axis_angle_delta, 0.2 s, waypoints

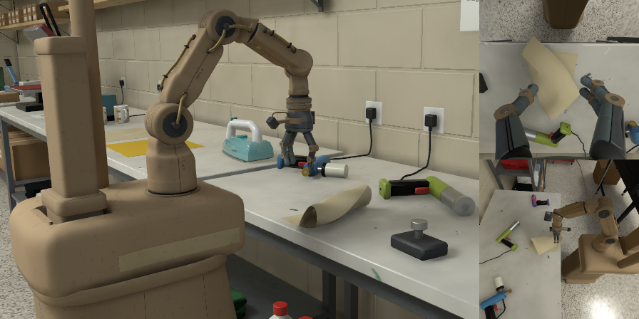R 375 -39 152, 0 0 -100, -5 100 0, 60, tips 0 -38 122, 10 37 123, -10 36 123. Camera -464 -1129 445, 51 83 -20, 85 -53 -4

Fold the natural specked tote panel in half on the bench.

position: 0.2 0.3 -0.4; rotation: 0.05 0.08 -1.00 8.1; gripper: 6.0; thumb: 0.0 0.0 0.0; index: 0.0 0.0 0.0; middle: 0.0 0.0 0.0
